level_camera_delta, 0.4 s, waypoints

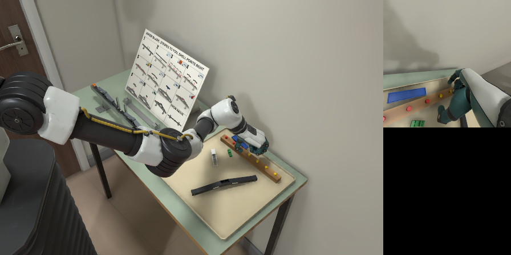R 213 865 799, 0 100 0, 100 0 -9, 40, tips 16 10 117, 15 85 120, 6 44 74, -10 40 66, -22 39 60. Base. Camera 916, 0 68 73, 100 0 0

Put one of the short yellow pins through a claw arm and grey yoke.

R499526500500500500476t501516488i501482488m500500500r500500499l500500499
